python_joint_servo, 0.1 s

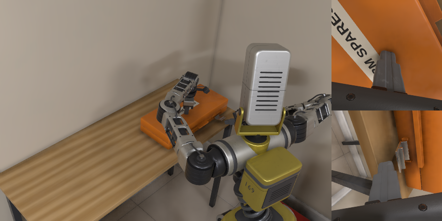R joints 73 78 -109 126 -2 -34 -4, 451 -267 22, 79 22 -57, 55 16 82, 0. L joints 92 -6 -96 50 93 -80 -66, 544 -69 92, 11 -7 -99, -84 52 -13, 0. Torso joints 329. Base. Camera -612 801 1208, 66 -43 -61, -50 -86 6
right.servo_j([1.269, 1.367, -1.899, 2.198, -0.027, -0.598, -0.076])
right.gripper.move(0.000)
left.servo_j([1.613, -0.108, -1.683, 0.867, 1.626, -1.395, -1.150])
left.gripper.move(0.000)
torso.move(0.329)
base.move(0.000, 0.000, 0.000)

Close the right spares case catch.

right.servo_j([1.271, 1.363, -1.898, 2.193, -0.019, -0.596, -0.080])
left.servo_j([1.595, -0.116, -1.692, 0.852, 1.621, -1.384, -1.157])
